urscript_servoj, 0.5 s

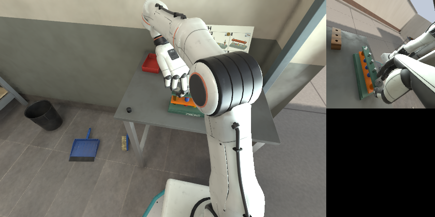R joints -31 29 69 -80 160 94, 514 208 129, 0 0 -100, -71 -70 0, 36, tips 21 38 176, 33 96 178, 8 95 178, -14 58 87, -31 57 78. Torso joints 376. Base. Camera 16 172 597, 62 12 -78, 19 -98 0
servoj([-0.5328, 0.5127, 1.2127, -1.3879, 2.7853, 1.6419])
rq_move(187)
set_thumb([0.021, 0.038, 0.176])
set_index([0.033, 0.096, 0.178])
set_middle([0.008, 0.095, 0.178])
set_ring([-0.014, 0.058, 0.087])
set_little([-0.031, 0.057, 0.078])
set_torso([0.376])
set_base([0.000, 0.000, 0.0000])

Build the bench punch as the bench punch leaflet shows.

servoj([-0.5367, 0.4995, 1.2025, -1.4485, 2.8401, 1.5783])
set_index([0.034, 0.096, 0.178])
set_middle([0.008, 0.096, 0.178])
set_ring([-0.014, 0.058, 0.093])
set_little([-0.030, 0.055, 0.084])
set_base([0.000, 0.000, 0.0001])
